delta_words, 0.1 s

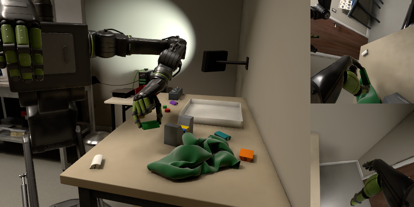R -229 51 430, 0 100 0, 49 0 -87, 96, tips 15 -12 123, 21 106 124, 4 106 125, -13 107 122, -28 104 102. L -20 247 691, 17 93 -33, 89 0 45, 33, tips 15 -13 124, 15 -79 125, 6 -43 65, -10 -41 58, -21 -40 53. Base. Camera 346, 0 26 97, 100 0 0

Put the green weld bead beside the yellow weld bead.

R right 0 L right 23 up 28 away 23 tipaway 1 cw 12 close 15t500485498i502516498m500499498r500500499l500499499 B500500500
